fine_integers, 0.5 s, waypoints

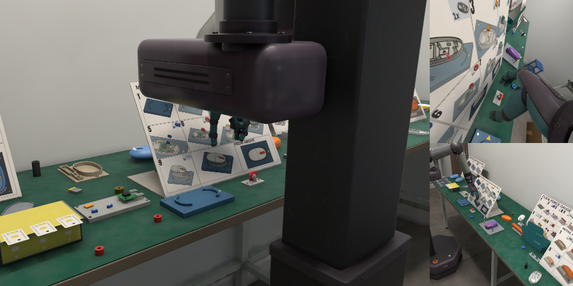R 389 -234 920, -1 0 -100, 0 -100 0, 72, tips 15 3 125, 24 90 125, 7 90 125, -10 40 66, -21 39 60. Base. Camera -359 455 1187, 73 -63 -27, -65 -76 1
38917,-23441,92034,31401,-30,-125,7230,1527,295,12450,2415,9013,12536,654,9037,12541,-981,4028,6591,-2137,3909,5976,0,0,0

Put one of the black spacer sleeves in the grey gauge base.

39677,-17941,93188,31375,1568,-141,4710,1530,1604,12455,2415,7581,12539,654,7665,12546,-988,4023,6543,-2117,3911,5989,-4,-8,0
